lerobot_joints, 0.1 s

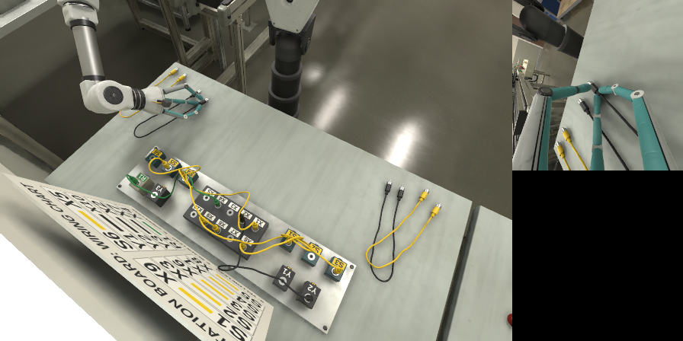R joints 86 53 -123 86 -48 86 -136, 321 -210 14, -71 35 -61, 55 -28 -79, 14, tips 0 -22 199, 8 4 200, -9 4 200. Torso joints 388. Base. Camera 772 259 688, -40 -22 -89, -45 89 -2
{"j1.pos": 85.6, "j2.pos": 53.3, "j3.pos": -122.6, "j4.pos": 85.9, "j5.pos": -47.9, "j6.pos": 86.4, "j7.pos": -135.7, "grip.pos": 8, "thumb_x.pos": 0.0, "thumb_y.pos": -21.7, "thumb_z.pos": 199.3, "index_x.pos": 8.2, "index_y.pos": 4.1, "index_z.pos": 200.2, "middle_x.pos": -8.7, "middle_y.pos": 4.0, "middle_z.pos": 199.8, "t1.pos": 387.8, "forward.pos": 0.0, "left.pos": 0.0, "turn_left.pos": 0.0}

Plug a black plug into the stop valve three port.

{"j1.pos": 85.6, "j2.pos": 53.3, "j3.pos": -122.6, "j4.pos": 85.8, "j5.pos": -47.9, "j6.pos": 86.4, "j7.pos": -135.7, "grip.pos": 0, "thumb_x.pos": 0.0, "thumb_y.pos": -21.2, "thumb_z.pos": 199.3, "index_x.pos": -1.5, "index_y.pos": 2.5, "index_z.pos": 197.4, "middle_x.pos": 0.3, "middle_y.pos": 3.0, "middle_z.pos": 197.1, "t1.pos": 387.8, "forward.pos": 0.0, "left.pos": -0.2, "turn_left.pos": 0.0}
